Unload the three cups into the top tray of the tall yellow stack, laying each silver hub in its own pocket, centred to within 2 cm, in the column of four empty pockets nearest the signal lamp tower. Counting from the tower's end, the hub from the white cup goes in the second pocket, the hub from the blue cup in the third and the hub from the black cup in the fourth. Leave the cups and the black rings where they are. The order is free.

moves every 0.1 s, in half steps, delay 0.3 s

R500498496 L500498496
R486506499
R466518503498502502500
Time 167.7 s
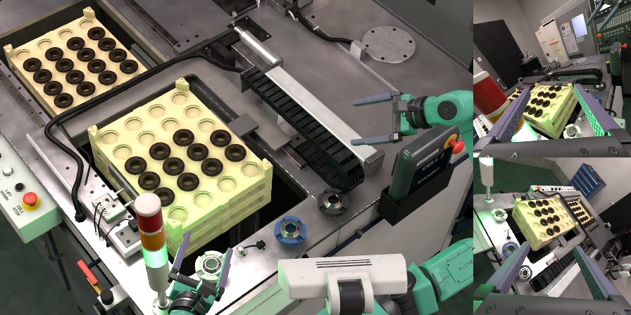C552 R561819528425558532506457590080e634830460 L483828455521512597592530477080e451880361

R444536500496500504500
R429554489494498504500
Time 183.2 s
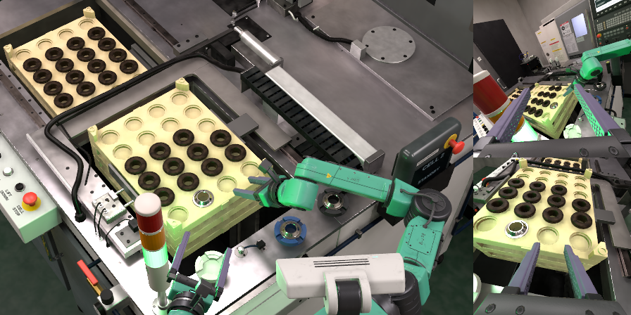C552 R504892534445561557571500570063e609853488 L482828455521512597592530476080e450880361

R582526444498512498500
R576526448498510498500
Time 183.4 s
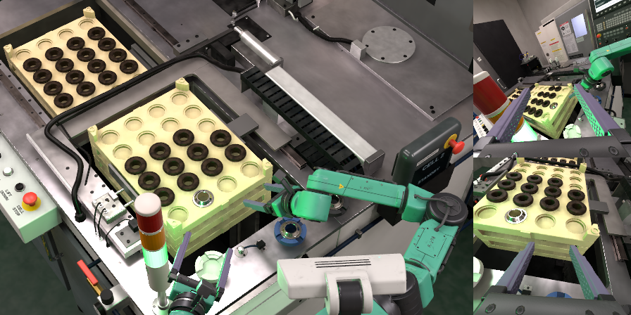C552 R513894528446561559574500568063e616850483 L483828454521512597592530476080e450880361

R561522458
R542516471500504500500
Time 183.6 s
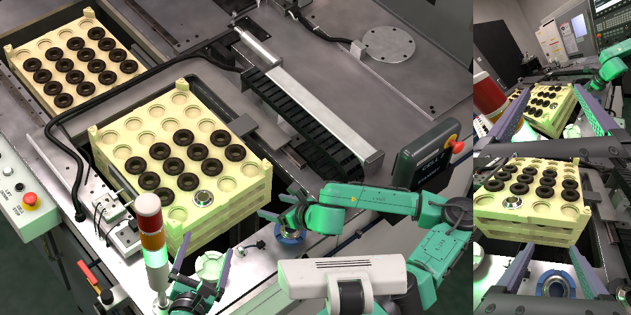C552 R520896523448561560576500565063e620849481 L483828454521512597592530476080e450880361

R521506486
R506502494
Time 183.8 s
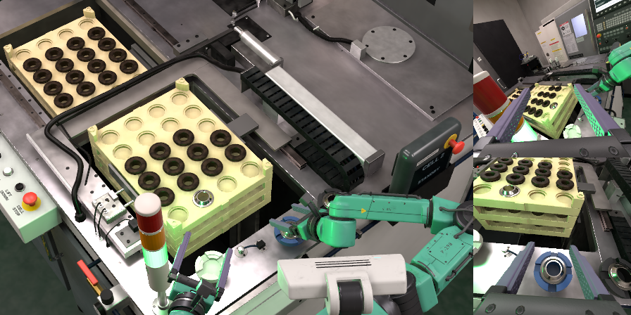C552 R527899518450561561578500563063e626845475 L482828455521512597592530476080e450880361

hold
hold
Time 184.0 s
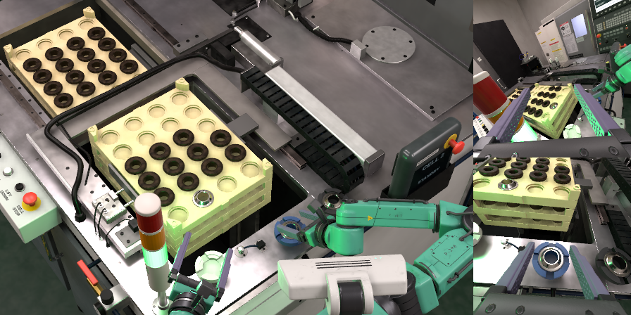C552 R531900516451561562579500562063e629842472 L483828454521512597592530476080e450880361

R498516502
R496534506
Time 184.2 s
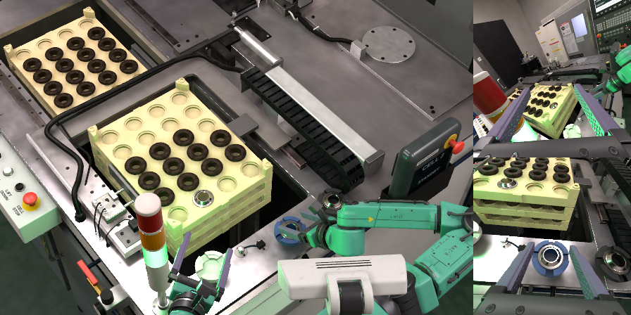C552 R531901516451561562579500562063e629842471 L482828455521512597592530477080e450880361

R496536506498500500500
R498530502
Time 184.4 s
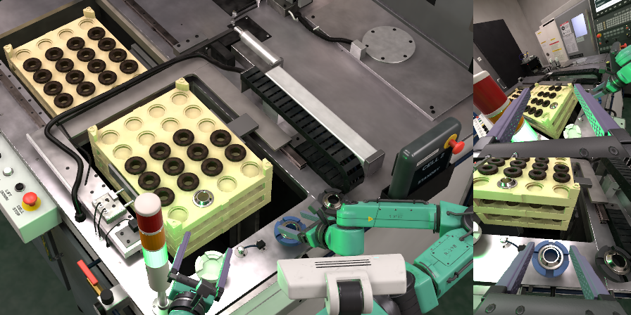C552 R531901516451561562579500562063e629842471 L482828455521512597592530477080e450880361

R500522498
R502514498
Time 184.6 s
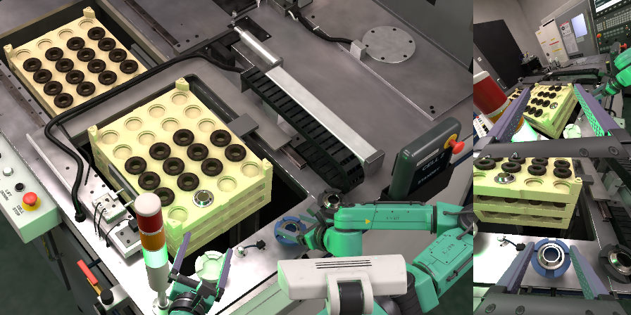C552 R530906517451562562579500562063e627844474 L482828454521512597592530477080e450880361

R502506496
R500502496
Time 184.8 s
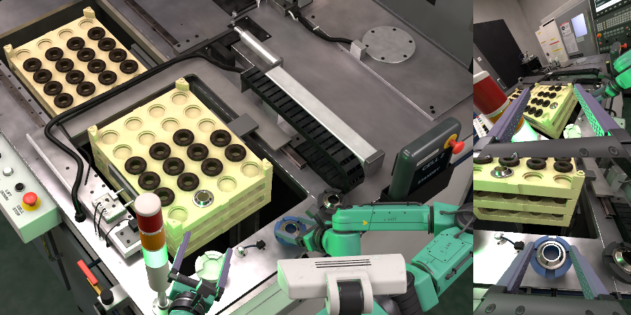C552 R530909517451562562579500562063e627844474 L482828455521512597592530477080e450880361

hold
R500498500500500500480
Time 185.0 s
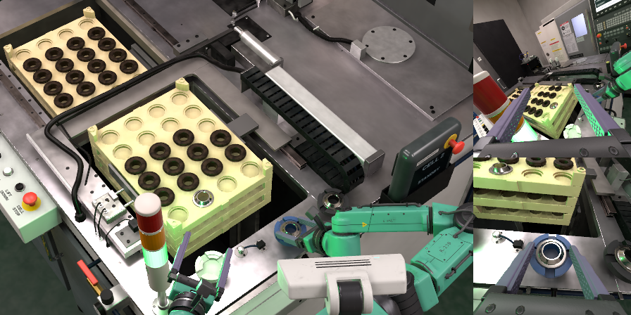C552 R530910517451562562579500562063e626845475 L482828454521512597592530477080e450880361

hold
hold
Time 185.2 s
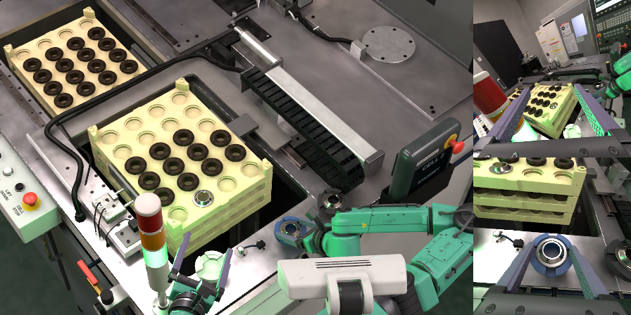C552 R530910517451562562579500562063e626845475 L483828454521512597592530477080e450880361

hold
hold
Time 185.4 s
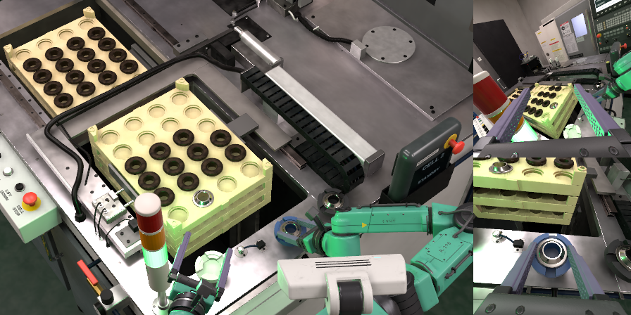C552 R530910517451562562579500562055e626845475 L482828455521512597592530477080e450880361

R500488496
R500476496
R502466498
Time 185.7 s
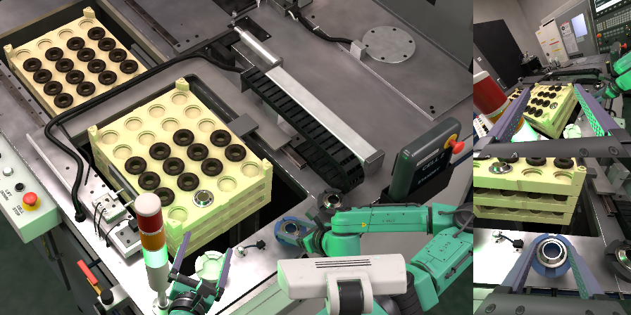C552 R530910517451562562579500562055e626845475 L482828455521512597592530477080e450880361

R502462500
R500474498
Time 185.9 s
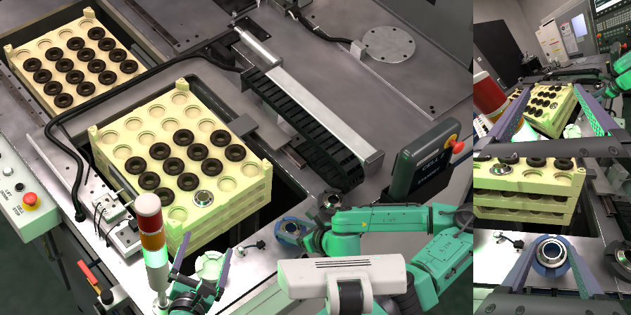C552 R530909517451562562579500562055e626845475 L482828455521512597592530477080e450880361

hold
hold
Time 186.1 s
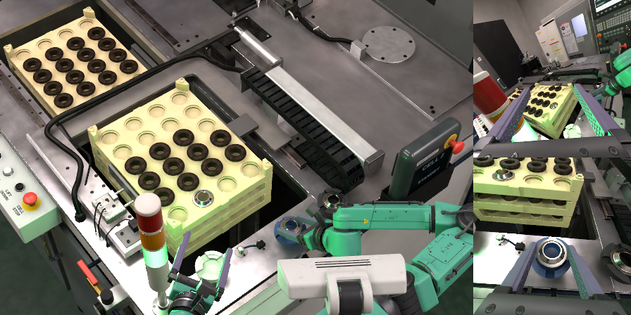C552 R530904517451562562579500562055e628843473 L482828455521512597592530477080e450880361

hold
R489482507
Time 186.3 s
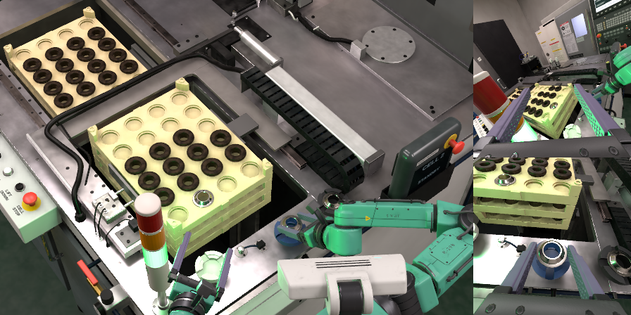C552 R530903517451562562579500562055e628843473 L483828454521512597592530477080e450880361

R473464518500498500500
R449458532502494500500
R431460543502492500500
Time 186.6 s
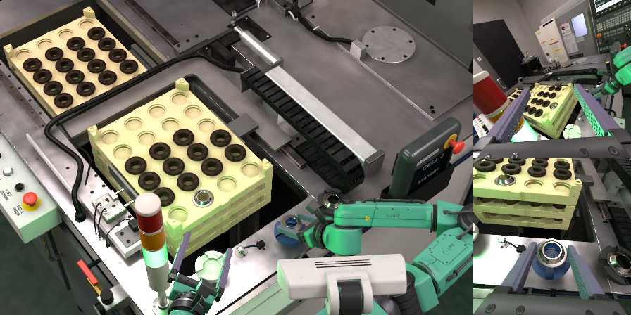C552 R530903517451562562579500562055e628843473 L482828455521512597592530477080e450880361

R420464550502490500500
R418468552502488502500e436528545
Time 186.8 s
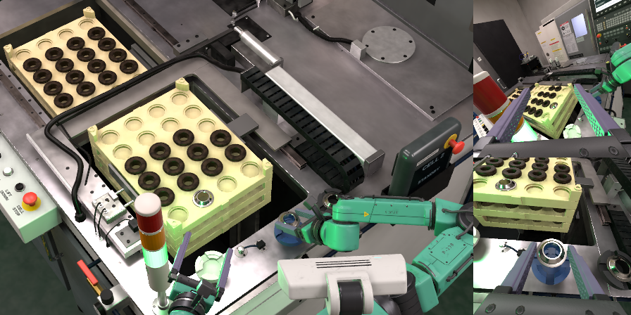C552 R527900519451562561578500562055e626844475 L483828454521512597592530477080e450880361

R416474552502488502500e429524543
R416478552502490502500e421520540
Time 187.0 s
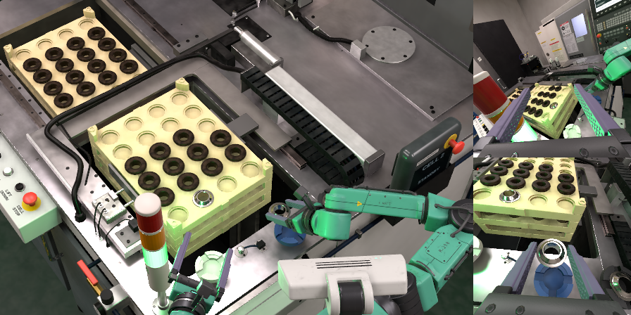C552 R520896524450562560577500564055e621848479 L483828454521512597592530477080e450880361

R418486550502492500500e419522534
R424490546502492500500
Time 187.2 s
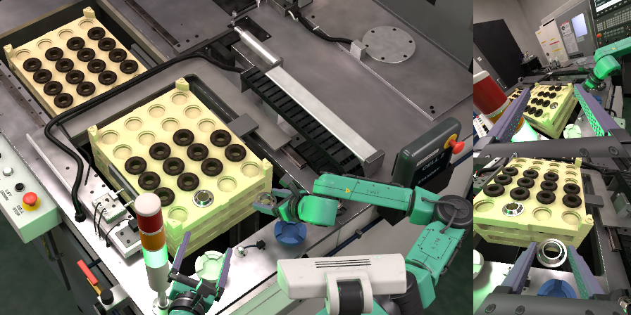C552 R511893530447562558574500567055e615851485 L482828455521512597593530477080e450880361

R443496536502494502500
R462498523
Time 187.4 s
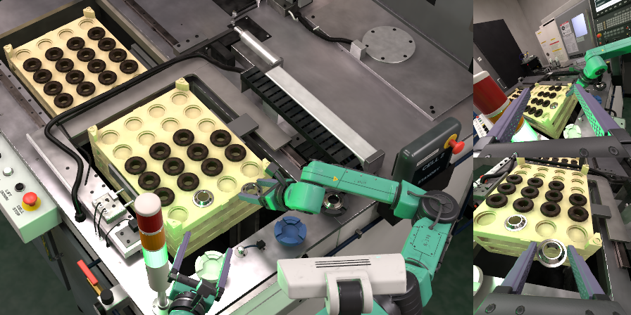C552 R502891536445562556571500570055e607853489 L482828455521512597592530477080e450880361

R483498511502498502500
hold
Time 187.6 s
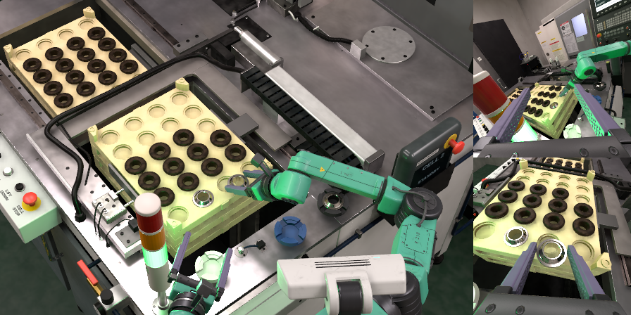C552 R494890541444563554569500572055e598855492 L482828455521512597593530477080e450880361

hold
hold
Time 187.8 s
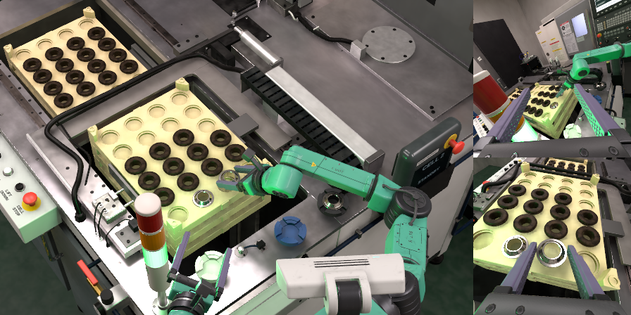C552 R489890544443562553568500573055e594856493 L482828455521512597593530477080e450880361

R502514498
R500530498
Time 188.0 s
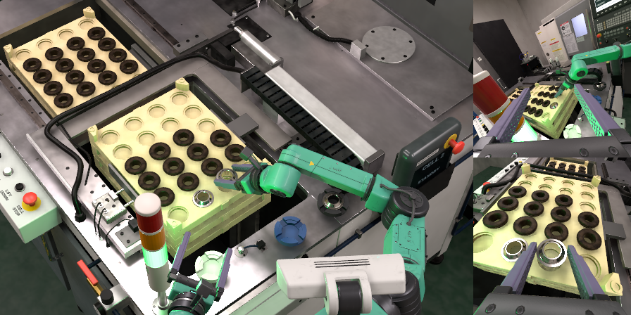C552 R489890544442562553568500574055e593857493 L482828455521512597592530477080e450880361

R500530498
R502522498500500500514
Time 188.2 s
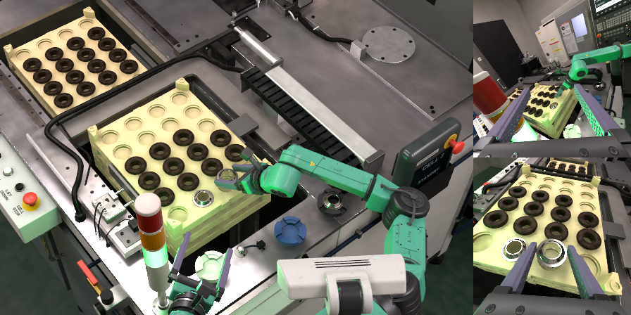C552 R489891544442561553568500574055e593857493 L482828454521512597592530477080e450880361

R502510498500500500507
R502502496
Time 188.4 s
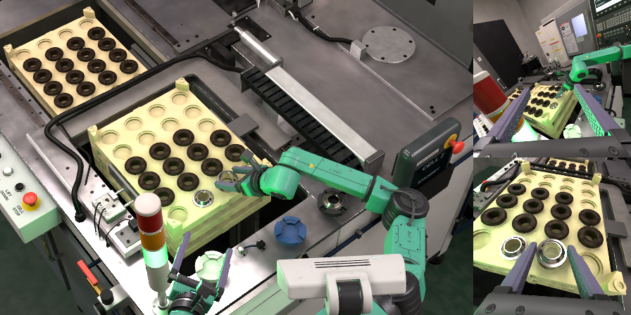C552 R489895544442562553568500574055e593858493 L482828455521512597592530477080e450880361

hold
hold
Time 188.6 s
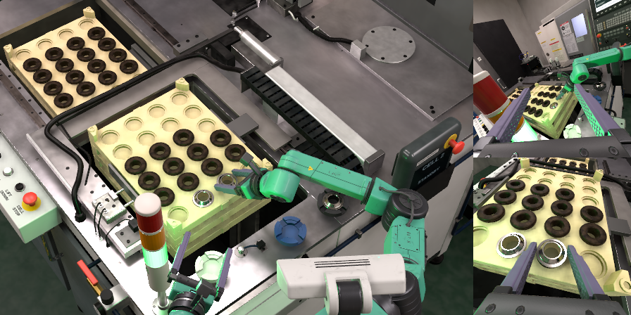C552 R489896545442562553568500574055e593858493 L482828455521512597592530477080e450880361

hold
R504474498500502500500
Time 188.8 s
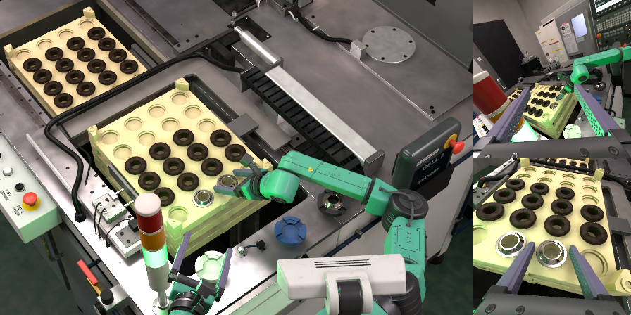C552 R489897544442562553568500574062e593859493 L482828454521512597592530477080e450880361

R514450497
R546440495500502500500
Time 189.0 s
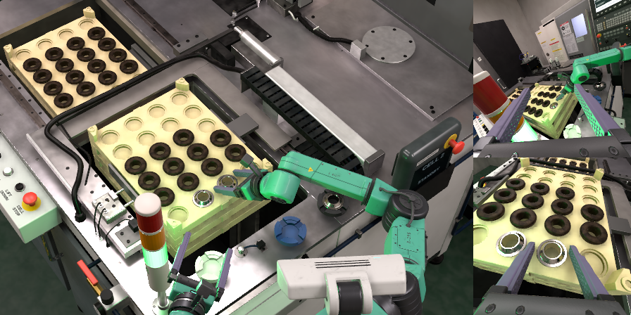C552 R489897544442562553568500574062e593859493 L482828454521512597592530477080e450880361

R579448494500504500500
R601466492
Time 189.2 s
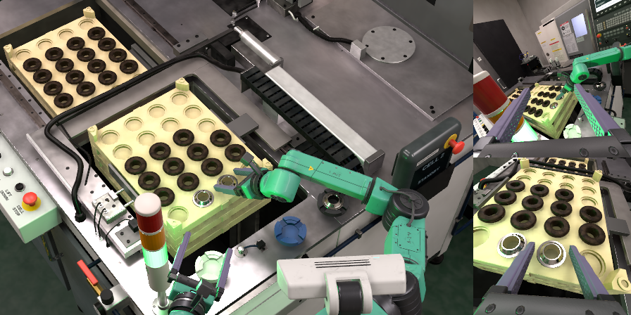C552 R489893544442562554568500573062e594858493 L482828455521512597592530477080e450880361

R611490490500504500500
R613508490500506500500
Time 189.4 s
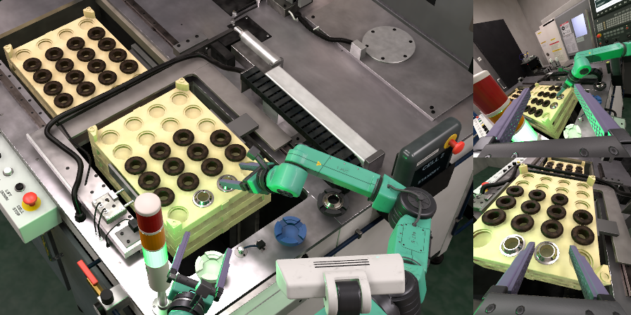C552 R497886544443561555569500572062e601854491 L482828455521512597592530476080e450880361

R609518490500506500500
R607524490500504500500
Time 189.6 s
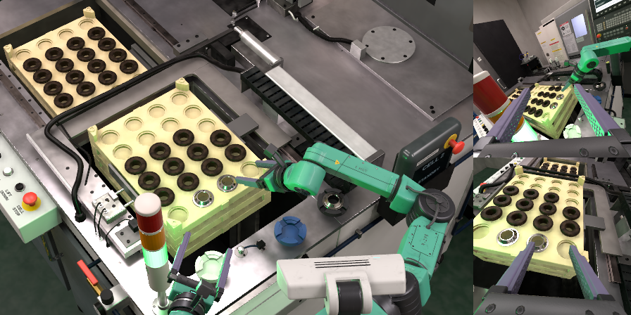C552 R509885543444561556570500571062e611851487 L483828454521512597592530476080e450880361

R609528490500504500500
R609532490500506500500
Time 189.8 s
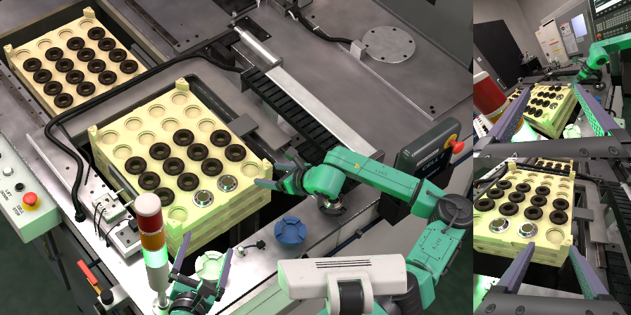C552 R521887542445561557572500569062e621848480 L483828455521512597592530476080e450880361

R607536490
R601538490500504500500e533464438
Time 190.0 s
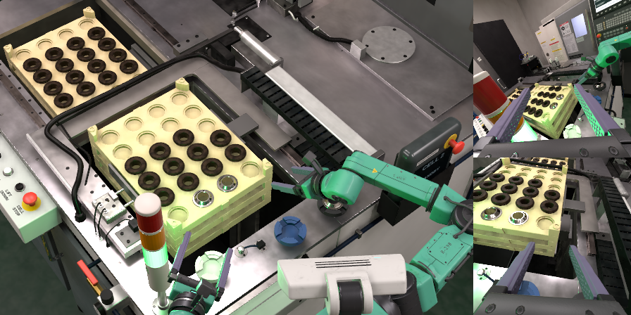C552 R529889541445561558573500569062e624845477 L482828455521512597592530476080e450880361

R593536493e526476444
R573530493500502500500
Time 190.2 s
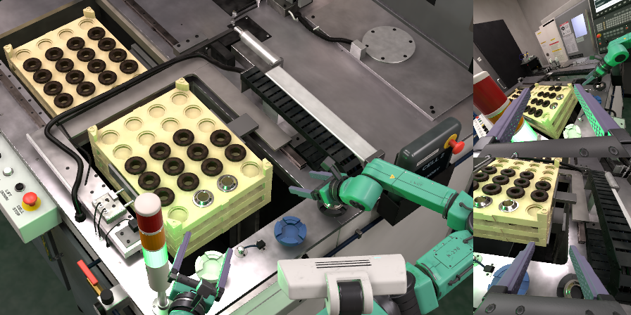C552 R541892540447561559574500567062e631840469 L483828455521512597592530476080e450880361

R552522498500502500500
R526510498
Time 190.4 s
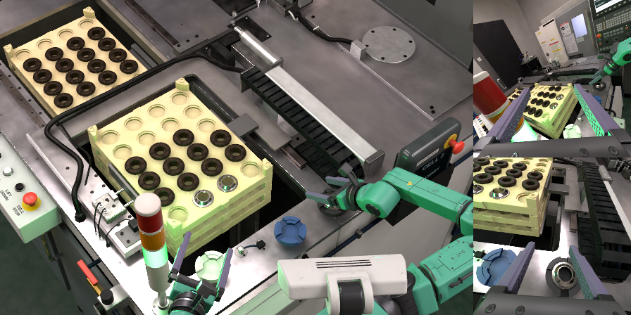C552 R551896539447560560575500566062e634836462 L483828454521512597592530476080e450880361

hold
hold
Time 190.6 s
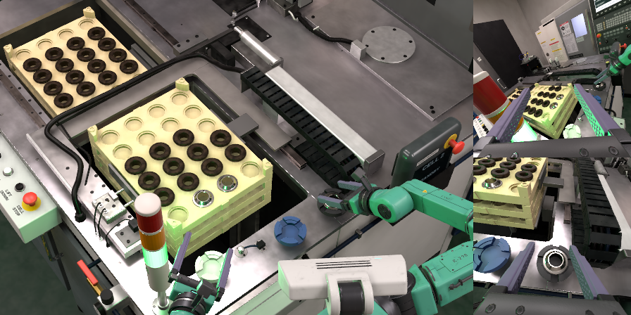C552 R558900538448561560575500566062e636834457 L483828455521512597592530476080e450880361

R500498498
hold
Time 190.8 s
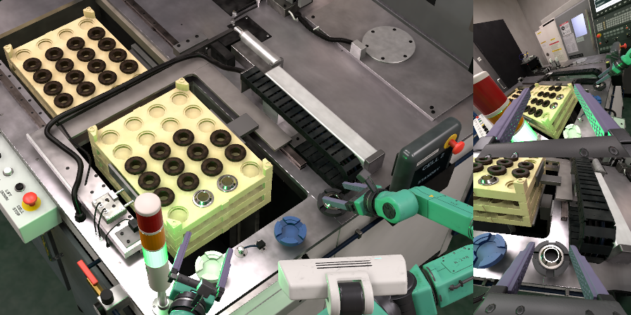C552 R560901538448561560576500565062e637835455 L483828455521512597592530476080e450880361

hold
R498516502
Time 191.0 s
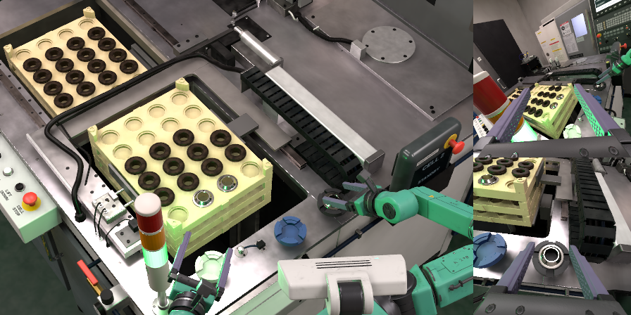C552 R560901538448561560576500566062e637835455 L482828455521512597592530477080e450880361

R494532506
R496536506
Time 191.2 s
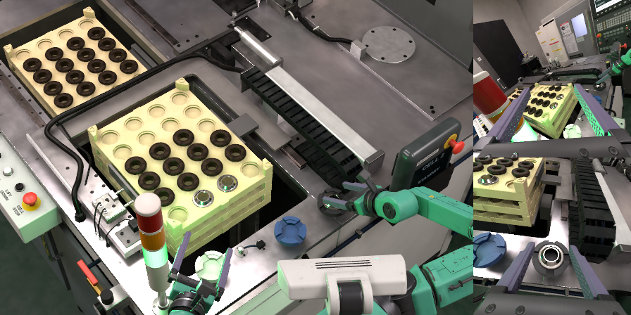C552 R560901538448561560575500566062e637835455 L483828455521512597592530477080e450880361

R500528502
R500520498
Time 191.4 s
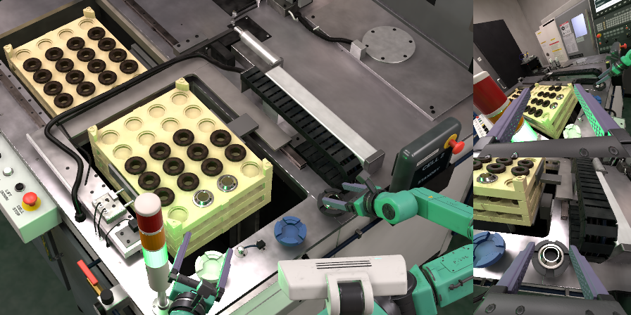C552 R560903539448561560575500566062e637836456 L483828454521512597592530477080e450880361

R502514496
R500508496
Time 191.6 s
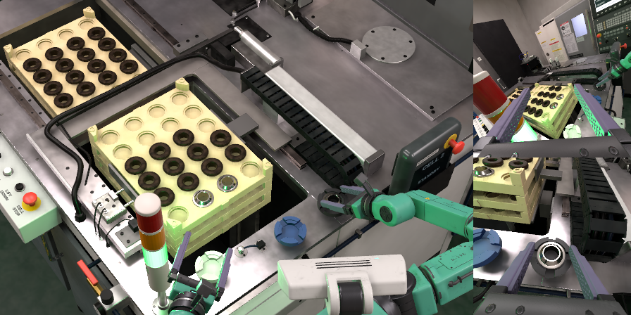C552 R559907540448561560575500566062e636837458 L482828455521512597592530477080e450880361

R500502498
hold
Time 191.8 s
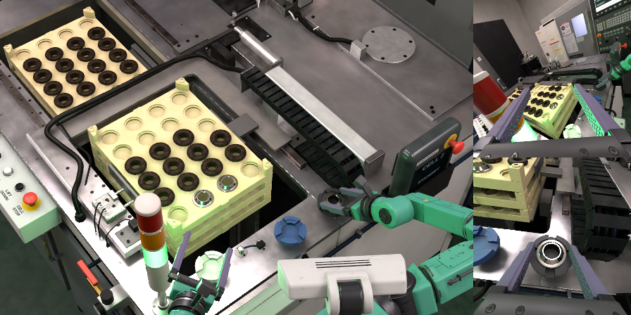C552 R559909540448561560575500566062e636838459 L483828455521512597592530477080e450880361

R500498498500500500481
hold
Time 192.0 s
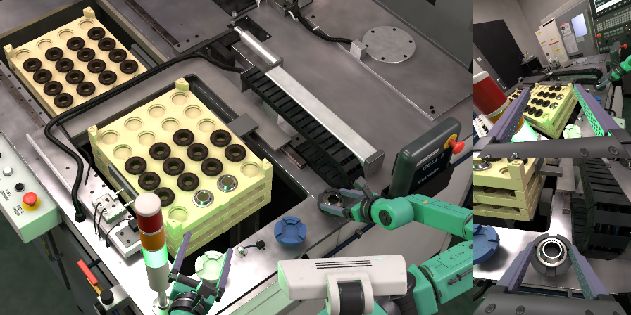C552 R559910540448560560575500566062e636838460 L483828454521512597592530477080e450880361

hold
hold
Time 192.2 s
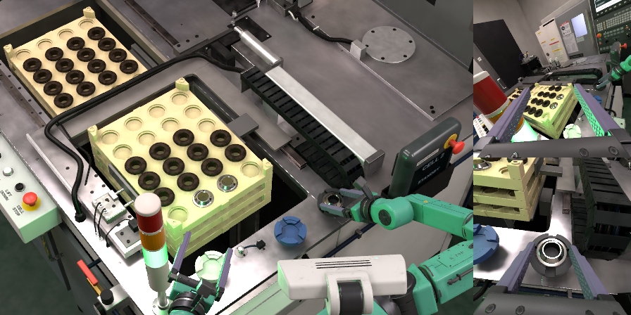C552 R559910540448561560575500566062e636838460 L483828455521512597592530477080e450880361

R500496498
R500488498
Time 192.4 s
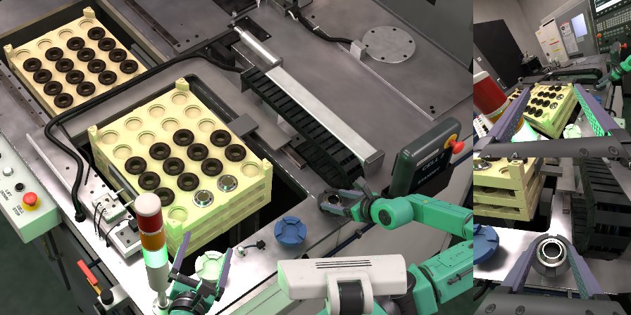C552 R559910540448561560575500566055e636838460 L483828455521512597592530477080e450880361

R502476498
R500466496
R500460496
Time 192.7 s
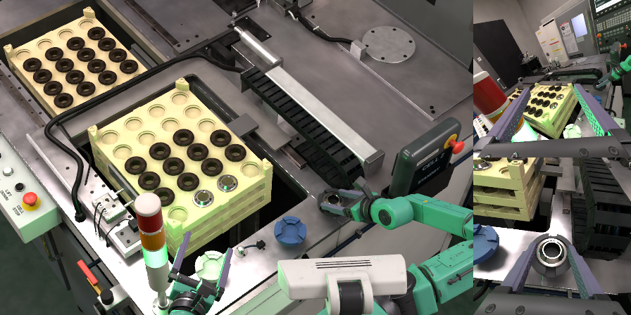C552 R559910540448561560575500566055e636838460 L483828455521512597592530477080e450880361

R500474496
R498488498
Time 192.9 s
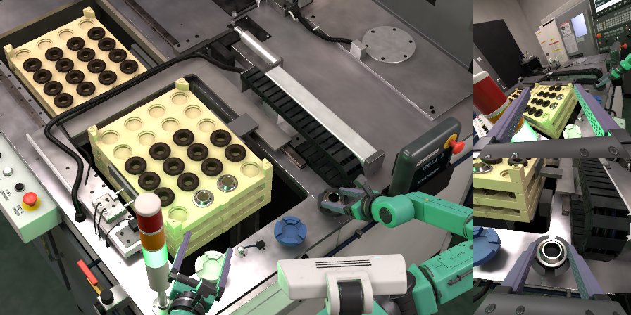C552 R559906540448561560575500566055e636837458 L483828455521512597592530477080e450880361

hold
hold
